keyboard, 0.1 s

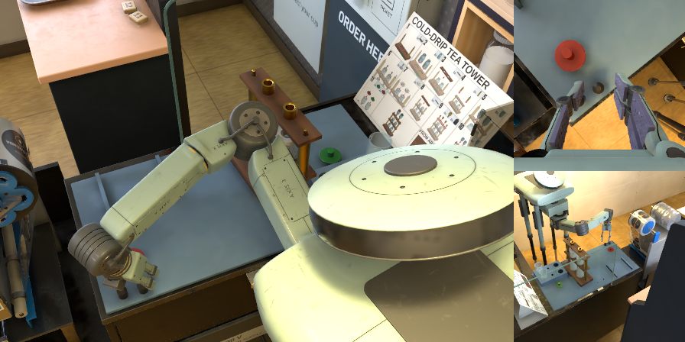R -248 1037 641, 11 92 37, 96 0 -28, 46. Base. Camera 1111, 0 74 67, 100 0 0

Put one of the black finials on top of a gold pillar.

> a1 f4
